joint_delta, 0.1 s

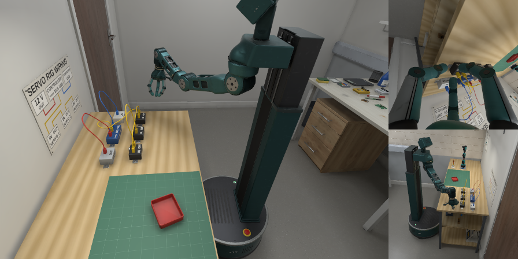R joints 48 65 53 0 -109 -136, 492 -358 110, 11 54 -83, -4 84 54, 27, tips 0 -22 152, 19 11 152, -19 11 152. Torso joints 485. Base. Camera 324 857 701, -6 -82 -57, -100 3 6

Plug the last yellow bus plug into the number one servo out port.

R546493543500500499499t500500500i500500500m501500501 B500500500
